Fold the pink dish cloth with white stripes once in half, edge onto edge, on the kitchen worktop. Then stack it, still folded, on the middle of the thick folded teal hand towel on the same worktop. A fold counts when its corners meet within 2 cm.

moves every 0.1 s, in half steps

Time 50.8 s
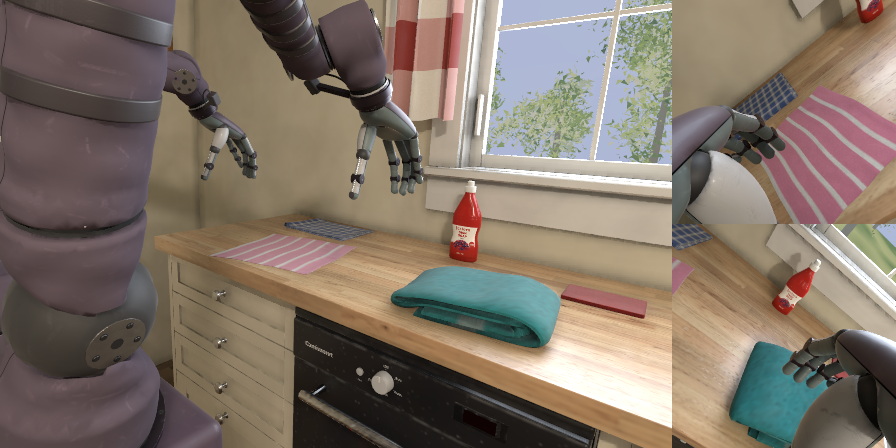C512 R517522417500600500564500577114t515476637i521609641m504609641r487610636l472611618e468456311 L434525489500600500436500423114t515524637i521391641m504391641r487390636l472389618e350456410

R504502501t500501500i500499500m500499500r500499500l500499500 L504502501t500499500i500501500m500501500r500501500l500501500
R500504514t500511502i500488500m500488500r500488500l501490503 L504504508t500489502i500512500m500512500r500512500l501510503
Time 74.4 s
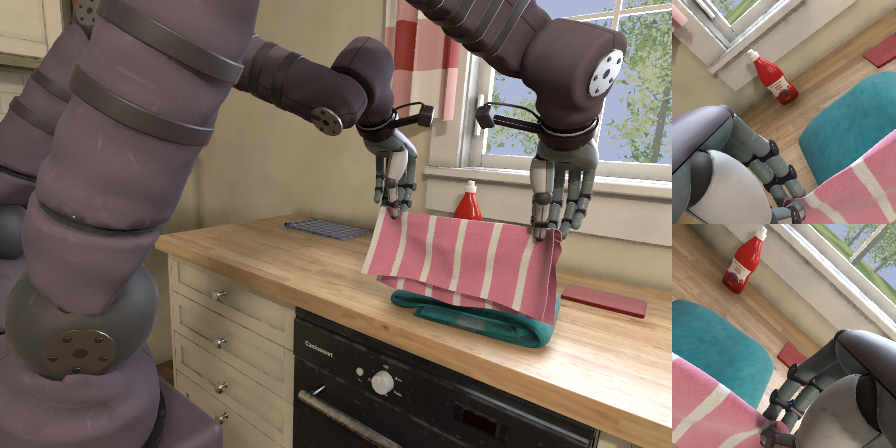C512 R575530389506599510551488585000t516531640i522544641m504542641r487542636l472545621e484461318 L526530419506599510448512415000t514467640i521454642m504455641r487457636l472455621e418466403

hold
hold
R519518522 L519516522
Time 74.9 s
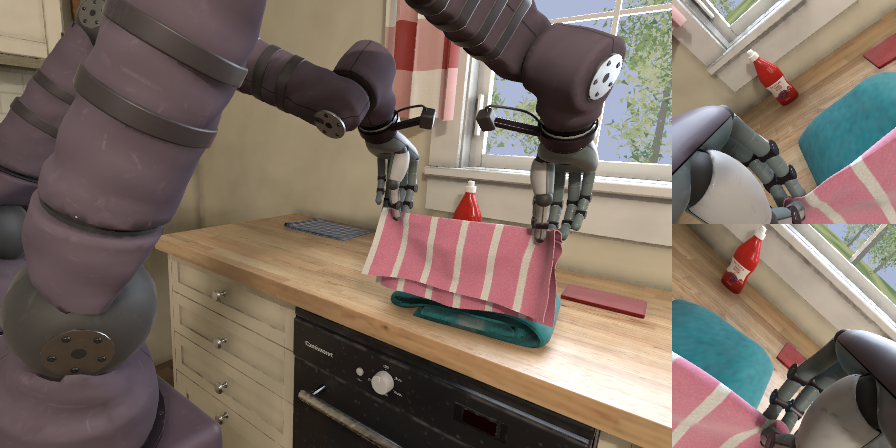C512 R577532392507599510551488585000t516531640i522544641m504542641r487542636l472545621e487462320 L528532421506599511448512415000t514467640i521454642m504455641r487457636l472455621e419467404

R555570580508500496500 L553568582508500496500
R557576584510500492500 L557576584512500493500
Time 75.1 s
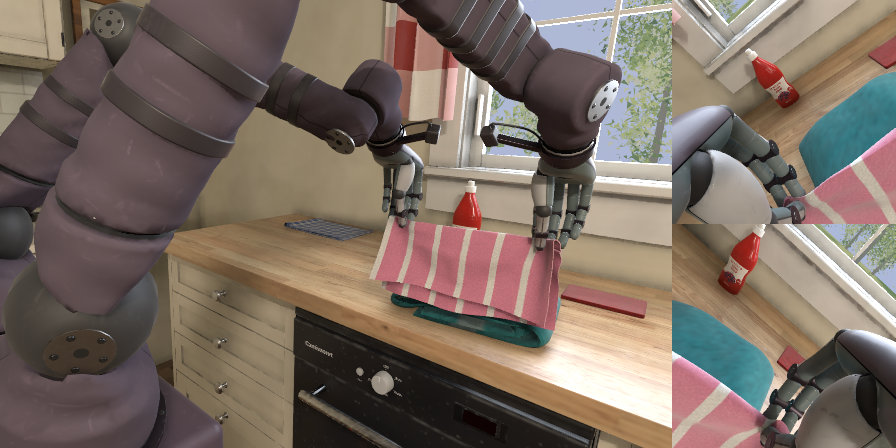C512 R581537399507599512551486585000t516531640i522544641m504542641r487542636l472545621e492464324 L532537428507599512448514416000t514467640i521454642m504455641r487457636l472455621e423470405

R556580586513500492500e560540536 L556580586513500492500
R557580587516500491500 L557582587514500490500
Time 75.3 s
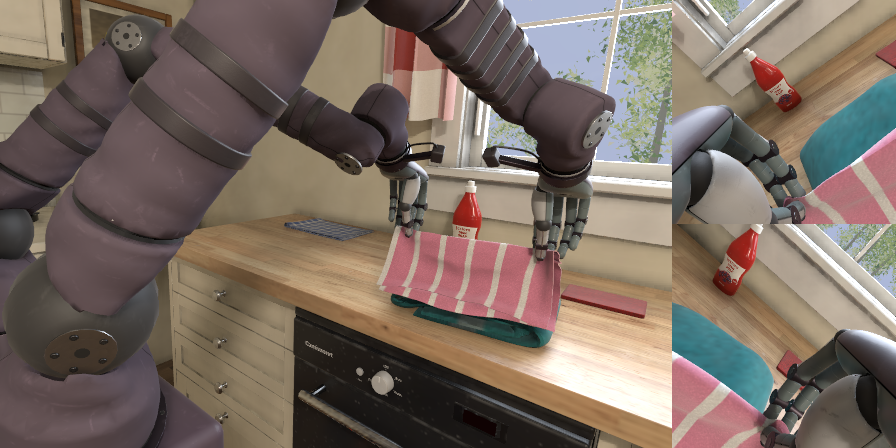C512 R585544406509598515551482584000t516531640i522544641m504542641r487542636l472545621e498468328 L537543435509598516449518416000t514467640i521454642m504455641r487457636l472455621e427473407

R557580587516502491500 L558580590514500490500
R559576591514502490500 L559576591513500492500
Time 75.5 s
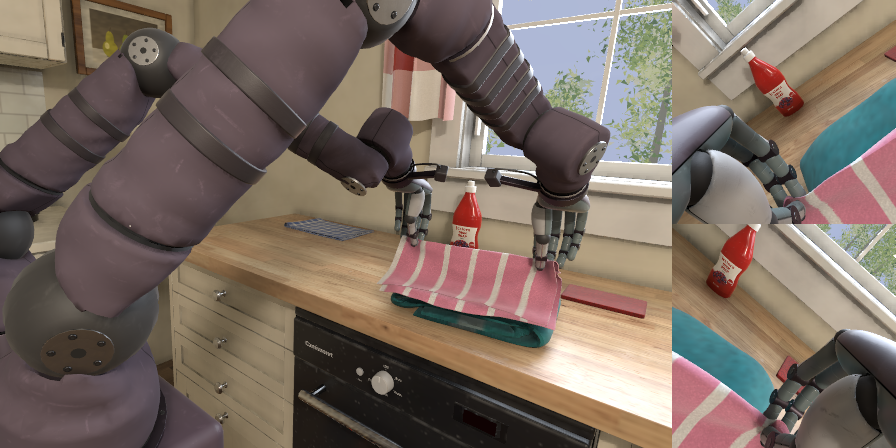C512 R590550413511597520550477583000t516531640i522544641m504542641r487542636l472545621e504473331 L541550443512597519449523417000t514467640i521454642m504455641r487457636l472455621e431478408

R559570591513502492500 L559568591512500493500
R554556585509500494500 L554556585509500494500
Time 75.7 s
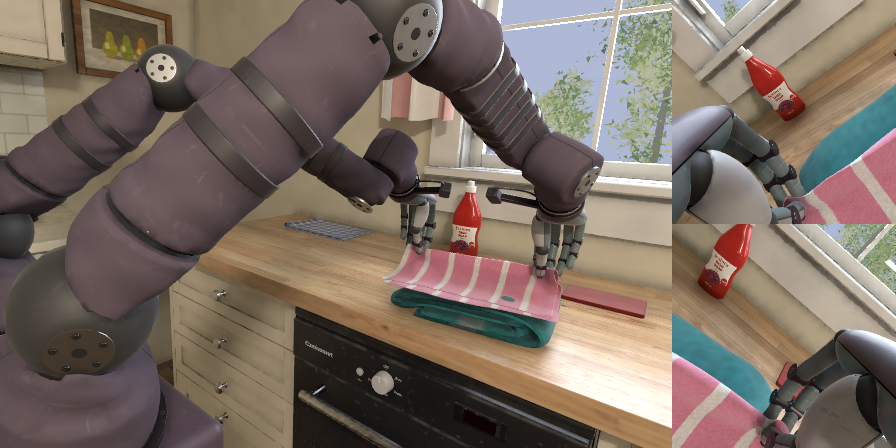C512 R595556421514596523550473582000t516531640i522544641m504542641r487542636l472545621e509478336 L546556451513596523450526418000t514467640i521454642m504455641r487457636l472455621e436483410

R547540570t501516495m501496497r500501500 L548540571
R533520548t500507498i499500499m500506500r499510501l499508501 L534520550t502494498i500502498m500496500r499491501l499491501
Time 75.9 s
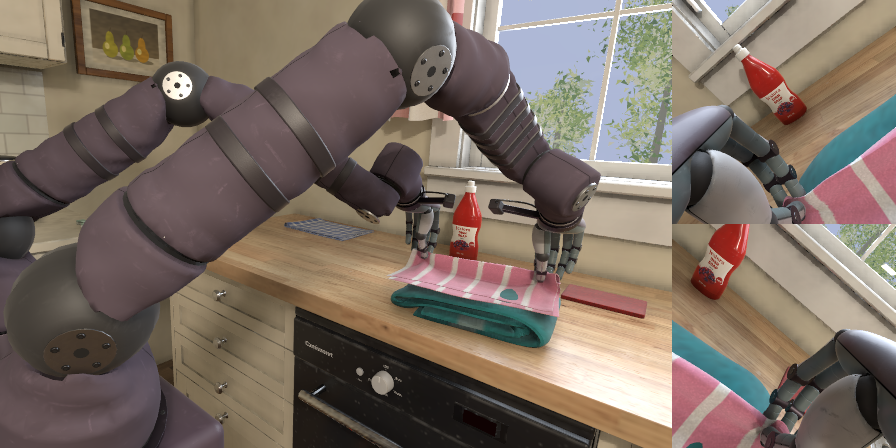C512 R599559428515596525550471582000t516531640i522544641m504542641r487542636l472545621e513483340 L550559457514596524450528418000t514467640i521454642m504455641r487457636l472455621e440488412

R520504528t500488500i500517500m500520501r498525502l499525502 L521502529t501513500i501483499m500482500r498476502l499475502
Rt499475500i501530500m500534501r500530500l500534500 Lt501527500i500470499m500469501r499466500l500466500
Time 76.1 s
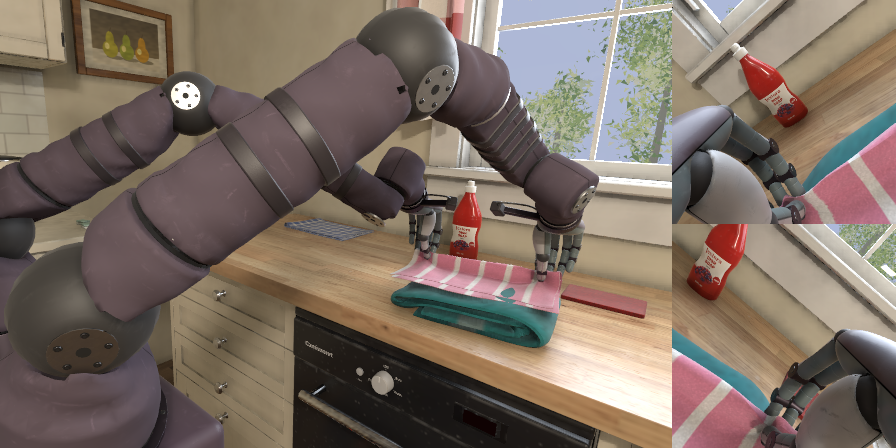C512 R601560431515596525550471582003t515531639i521549641m504550641r486553638l471555622e514485343 L552560460515596525450529418003t515467639i521450641m504449641r486447637l471444622e441490413

Rt500473501i499525500m500525500r500525499 Lt500529500i500474499m500476499r501478499
Ri499519499m500515499r502513498l501512498 Li500483499m500484499r503490498l501488498
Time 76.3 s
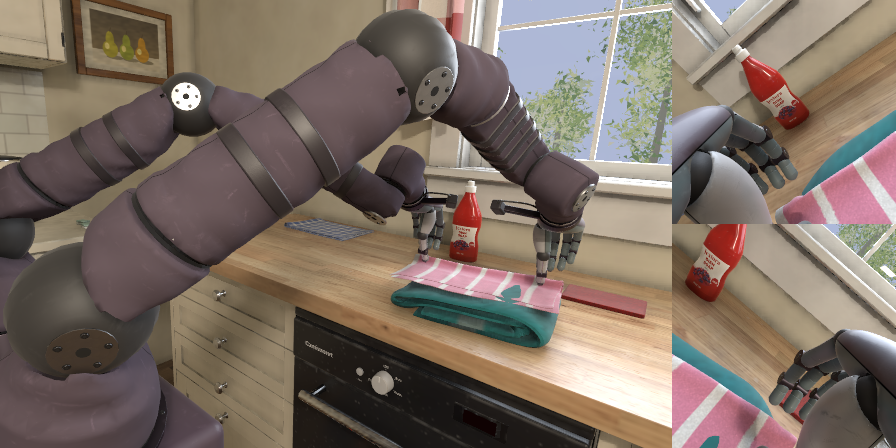C512 R601559431515596525550471582047t515510640i522571641m504573641r486573637l472578622e514485343 L552559461515596525450529418048t515490640i521427641m504427641r486426637l472422622e441491413

Rm500507499r501507499l501505499 Lt500506500r502494499l501495499
Lt500501500
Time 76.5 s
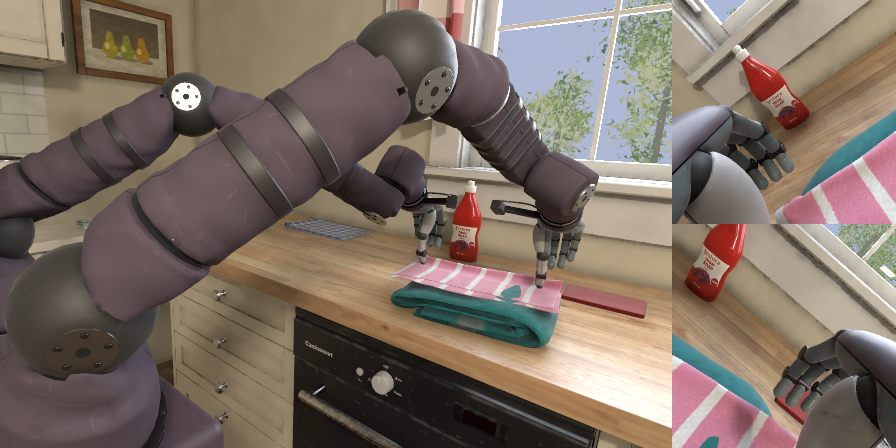C512 R601559431515596525550471582058t515505640i521578641m504577641r487578636l472581621e514485343 L552559461515596525450529418059t515496639i521422640m504422640r488423636l472419621e441491413

hold
R504494501 L504494501
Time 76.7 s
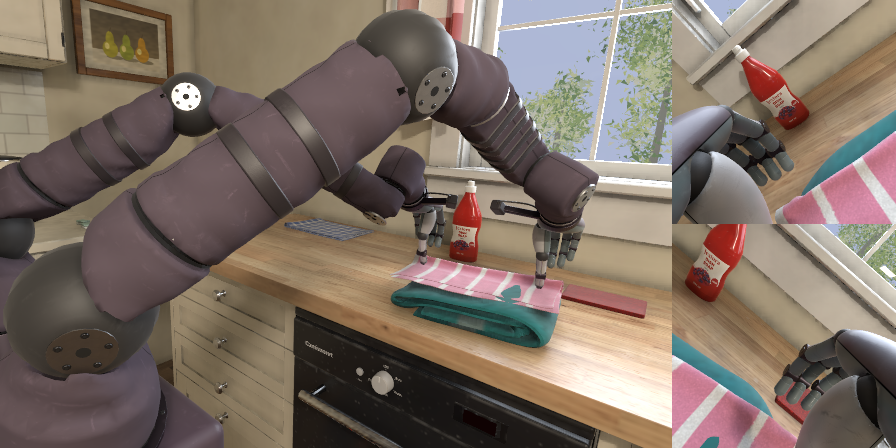C512 R601559431515596525550471582061t515504640i521579640m504580640r487580636l473582621e514485343 L552559461515596525450529418059t515495640i521421640m504421640r488420636l473417621e441491413

R503478499 L506478499
R500458493499500502500 L500456493
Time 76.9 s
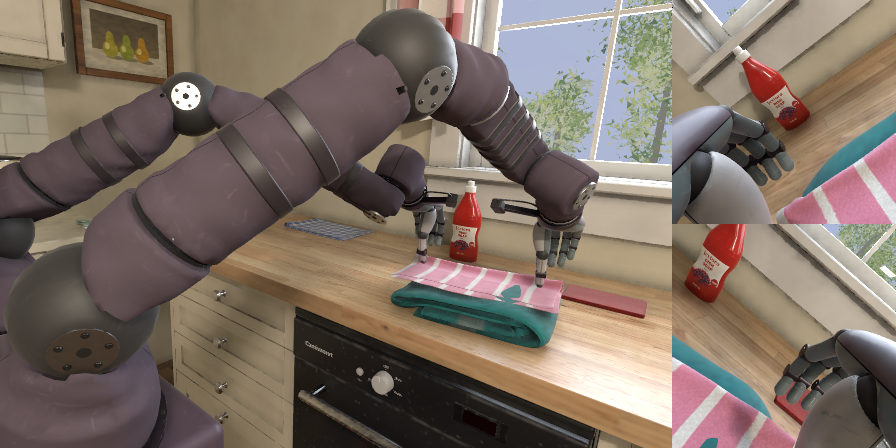C512 R601558431515596525550471582061t515504640i521579640m504580640r487580636l473583621e514485343 L552558461515596525450529418059t515495639i521421640m504421640r488420636l473417621e441490413

R496440481496500502500 L490440483496500502500
R492430461491500506500 L476428472491500506500e458450505
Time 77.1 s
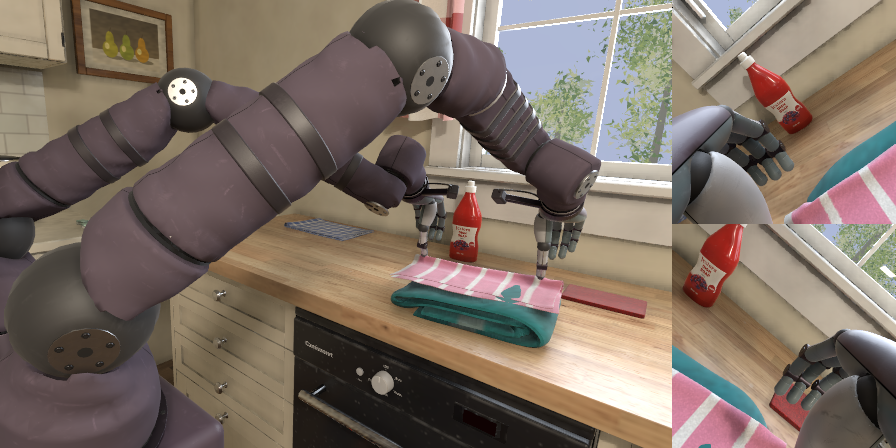C512 R600553430515596524550471582061t515504640i521579640m504580640r487580636l473583621e513483343 L552553460515596525450529418059t515495639i521421640m504421640r488420636l473417621e440488412

R486422445484500509500 L462422460486500510500
R483422428479500513500 L447420450481500514500
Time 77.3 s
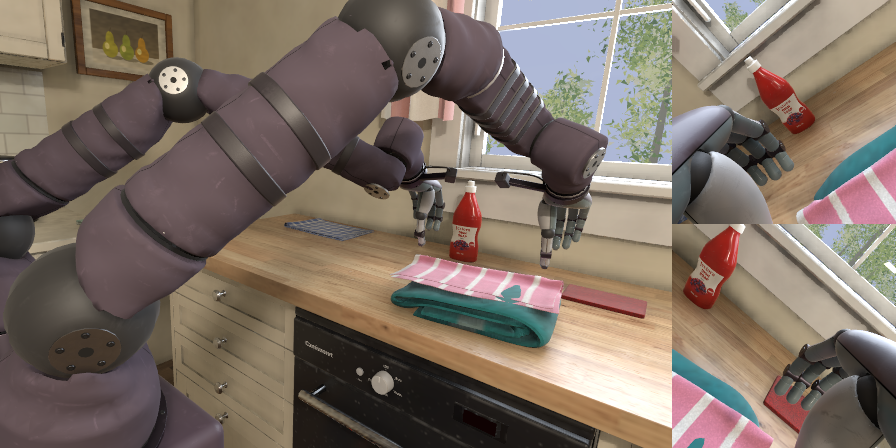C512 R599547426513597521550475583061t515504640i521579640m504580640r487580636l473583621e510480341 L549547456513597521450525417059t515495639i521421640m504421640r488420636l473417621e436484413

R481424410476500515500 L433424438477500516500
R480434400474500517500 L427434434474500517500
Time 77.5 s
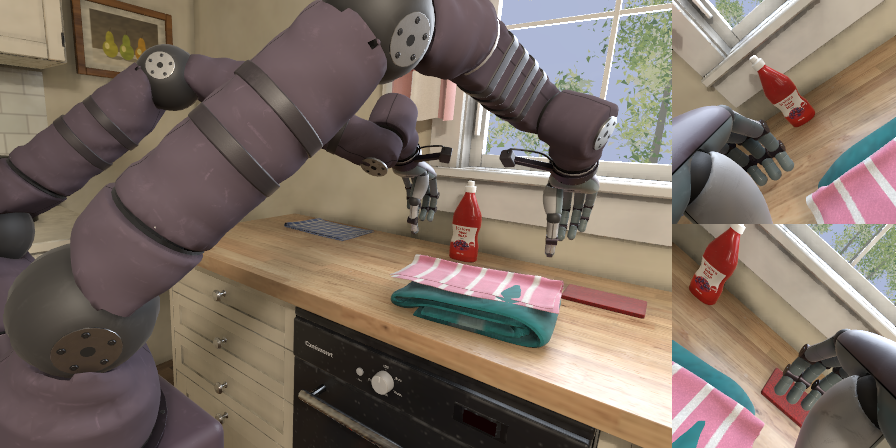C512 R597540419509598515551482584061t515504640i521579640m504580640r487580636l473583621e507476339 L543540452510598515449518416059t515495639i521421640m504421640r488420636l473417621e432479413

R480448400474500517500 L425446433474500517500
R484464412478500514500 L435462442477500516500
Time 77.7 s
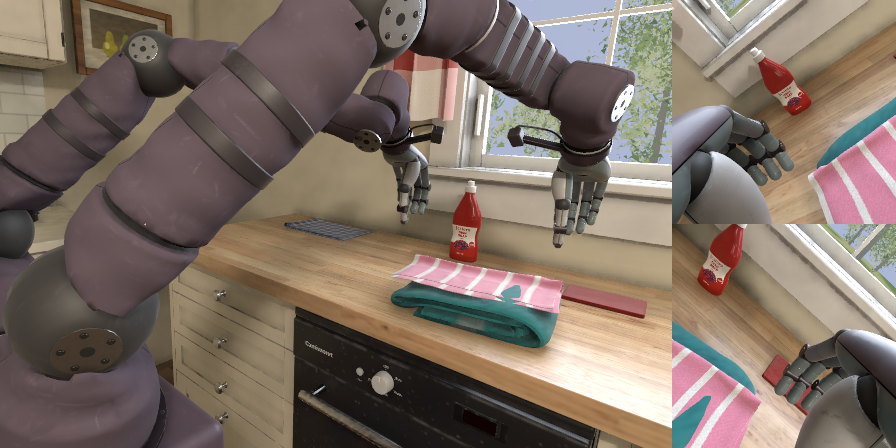C512 R595535410505600508552491585061t515504640i521579640m504580640r487580636l473583621e505474336 L536535445506600508448510415059t515495639i521421640m504421640r488420636l473417621e427475413

R488480432483500510500 L449478454482500512500
R492490454490500508500 L468490469
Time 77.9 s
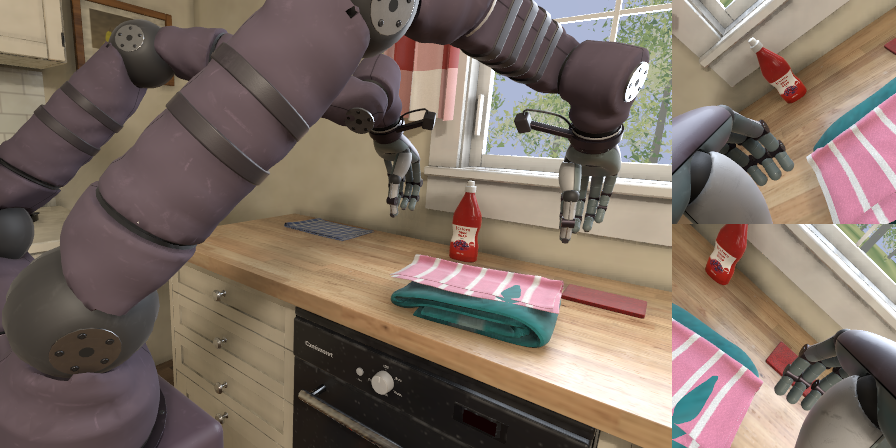C512 R593532403502600502552497585061t515504640i521579640m504580640r487580636l473583621e503472335 L531532441502600503448503415059t515495639i521421640m504421640r488420636l473417621e423472413

L485498483494500506500
hold
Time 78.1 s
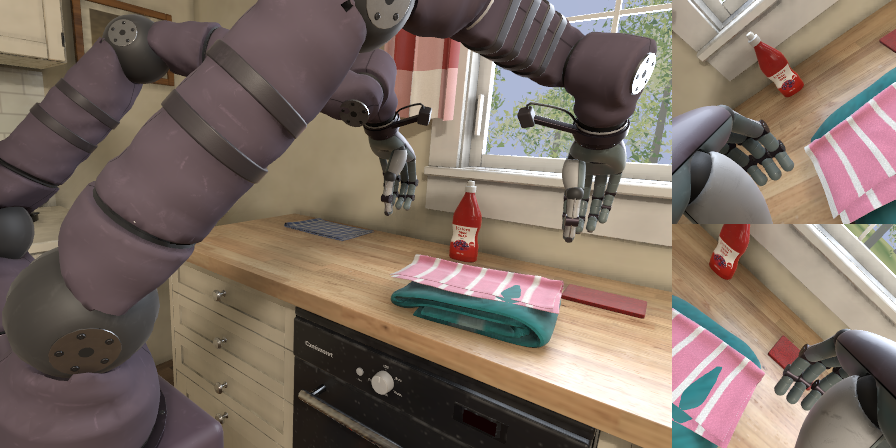C512 R592532400500600501552499585061t515504640i521579640m504580640r487580636l473583621e502472334 L529532439501600501448501415059t515495639i521421640m504421640r488420636l473417621e421470413

hold
hold
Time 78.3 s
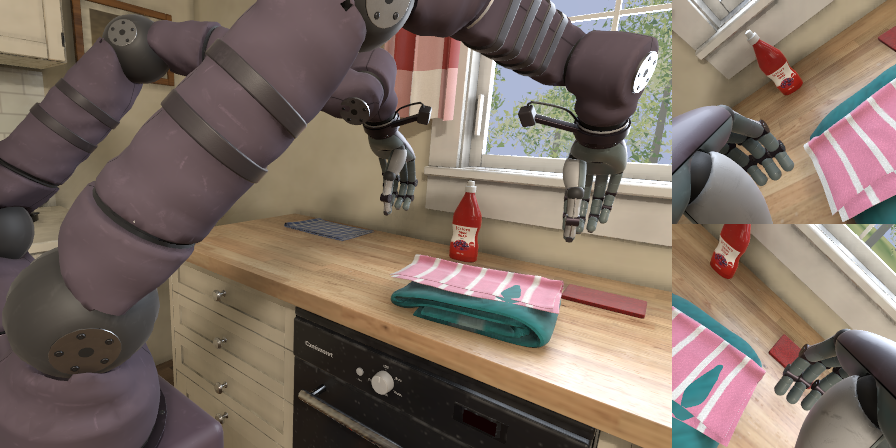C512 R592532400500600500552500585061t515504640i521579640m504580640r487580636l473583621e502472334 L528532438500600500448500415059t515495639i521421640m504421640r488420636l473417621e422471413

hold
hold
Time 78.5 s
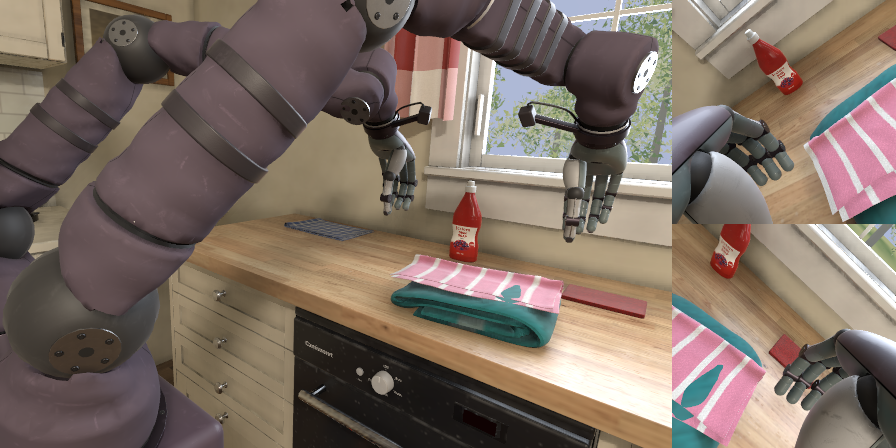C512 R592532400500600500552500585061t515504640i521579640m504580640r487580636l473583621e503472334 L528532438500600500448500415059t515495639i521421640m504421640r488420636l473417621e422471413

hold
hold
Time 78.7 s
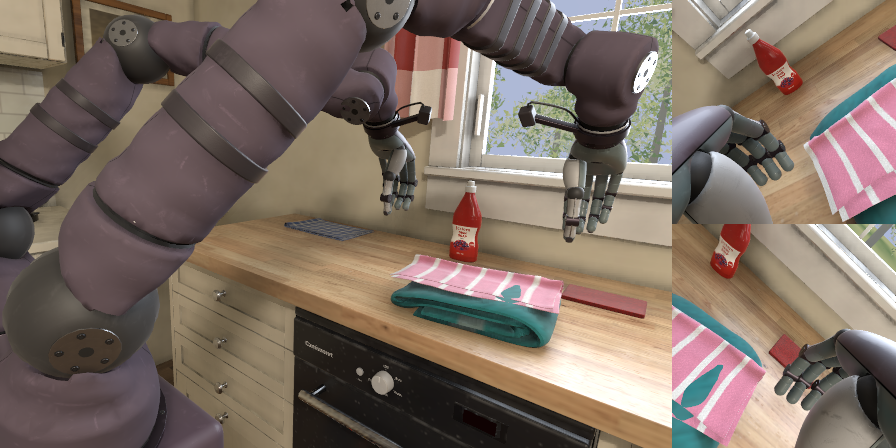C512 R592532400500600500552500585061t515504640i521579640m504580640r487580636l473583621e503472334 L528532438500600500448500415059t515495639i521421640m504421640r488420636l473417621e422471413

hold
hold
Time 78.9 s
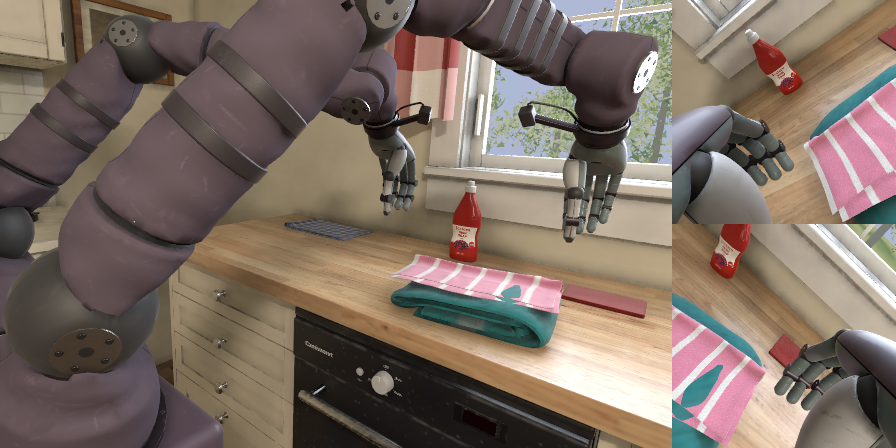C512 R592532400500600500552500585061t515504640i521579640m504580640r487580636l473583621e503472334 L528532438500600500448500415059t515495639i521421640m504421640r488420636l473417621e422471413

hold
hold
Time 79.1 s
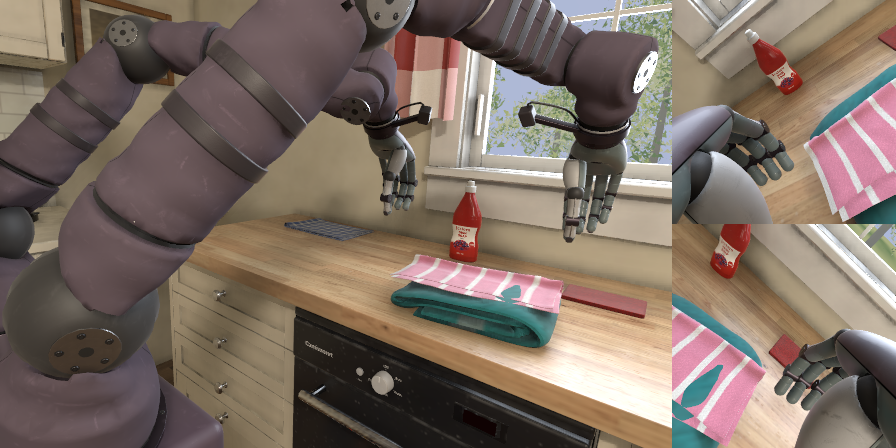C512 R592532400500600500552500585061t515504640i521579640m504580640r487580636l473583621e503472334 L528532438500600500448500415059t515495639i521421640m504421640r488420636l473417621e422471413

done
